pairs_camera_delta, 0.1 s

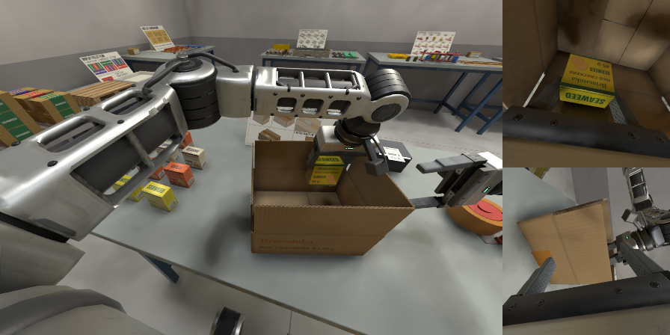R 351 44 360, -97 17 17, -24 -72 -65, 110. L 198 -10 443, 0 47 88, -100 -2 1, 74. Base. Head 18 42. Camera 452, 0 -74 -67

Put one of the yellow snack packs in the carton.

R: position x=+0 y=+0 z=+0 | L: position x=+1 y=+41 z=+39 rotation rx=+0.0 ry=+0.2 rz=-0.1 grip=-10 | base forward=+0 left=+0 turn_left=+0.0
